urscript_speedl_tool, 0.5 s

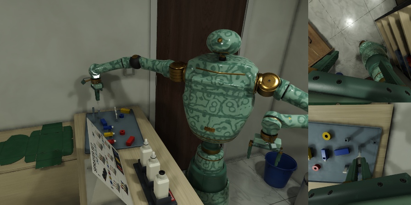R -392 673 1492, 0 100 0, -53 0 85, 11. L 525 703 877, 0 100 0, -90 0 43, 110. Base. Camera 1694, 1 42 91, 100 -1 0

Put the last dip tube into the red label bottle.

speedl(in_tool([0.002, 0.000, -0.132, 0.00, 0.00, 0.00]), a=5) # right
rq_move(255) # right
speedl(in_tool([0.000, 0.000, 0.000, 0.00, 0.00, 0.00]), a=5) # left
rq_move(0) # left
set_base([0.000, 0.000, 0.000])
